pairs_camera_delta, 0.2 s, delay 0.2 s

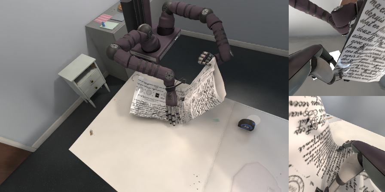R 237 89 944, 48 62 62, -27 78 -57, 114, tips 18 -44 126, 22 114 141, 4 171 116, -18 161 111, -41 136 96. L 357 -172 765, -11 39 -91, 97 25 -1, 0, tips 14 -30 141, 15 -44 142, 7 -37 66, -9 -37 58, -23 -36 52. Camera 1754, -13 -57 -81

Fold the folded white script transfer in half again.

R: position x=+17 y=+12 z=-4 rotation rx=+0.7 ry=+1.3 rz=-1.0 thumb thumb_x=-1 thumb_y=+0 thumb_z=+0 index index_x=-1 index_y=+4 index_z=-5 ring ring_x=+0 ring_y=+0 ring_z=+0 little little_x=+0 little_y=+0 little_z=+0 | L: position x=-32 y=-6 z=-11 rotation rx=-2.0 ry=+8.1 rz=-4.7 thumb thumb_x=+2 thumb_y=-14 thumb_z=-4 index index_x=+2 index_y=+13 index_z=-6 middle middle_x=+0 middle_y=+0 middle_z=+0 ring ring_x=+0 ring_y=+0 ring_z=+0 little little_x=+0 little_y=+0 little_z=+0
